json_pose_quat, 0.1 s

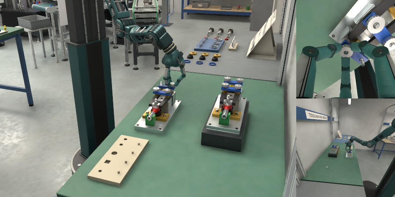R 583 -32 129, -1 0 -100, -80 -61 1, 20, tips 0 -17 152, 17 10 152, -17 10 152. Base. Camera 1481 -1061 699, -65 63 -43, 70 71 -2
{"arm": {"position": [0.583, -0.032, 0.129], "rotation": [0.002, 0.896, -0.444, -0.007], "gripper": 0.020, "thumb": [0.000, -0.017, 0.152], "index": [0.017, 0.010, 0.152], "middle": [-0.017, 0.010, 0.152]}, "base": [0.000, 0.000, 0.000]}

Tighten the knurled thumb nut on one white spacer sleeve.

{"arm": {"position": [0.584, -0.033, 0.129], "rotation": [-0.001, 0.783, -0.623, 0.000], "gripper": 0.006, "thumb": [0.000, -0.004, 0.145], "index": [-0.001, 0.001, 0.142], "middle": [0.002, 0.000, 0.142]}}
